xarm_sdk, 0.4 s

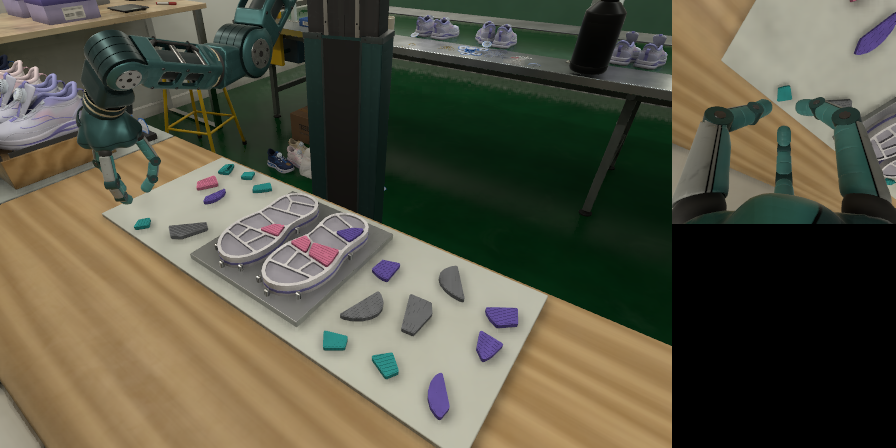R 591 -139 912, 0 0 -100, 3 100 0, 33, tips 0 -25 152, 22 12 152, -21 12 152. Base. Camera 1033 469 1300, -74 -33 -59, -40 92 -1
arm.set_servo_cartesian([591.0, -138.8, 911.5, 179.9, -0.1, 178.5])
arm.set_gripper_position(191)
arm.move_thumb(0.0, -25.1, 152.5)
arm.move_index(21.5, 12.4, 152.4)
arm.move_middle(-21.4, 12.4, 152.4)
base.move(0.0, 0.0, 0.0)

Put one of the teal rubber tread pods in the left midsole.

arm.set_servo_cartesian([591.2, -138.8, 872.7, 179.9, -0.1, 178.5])
arm.set_gripper_position(194)
arm.move_thumb(0.0, -25.3, 152.1)
arm.move_index(22.0, 12.2, 152.5)
arm.move_middle(-21.9, 12.2, 152.5)
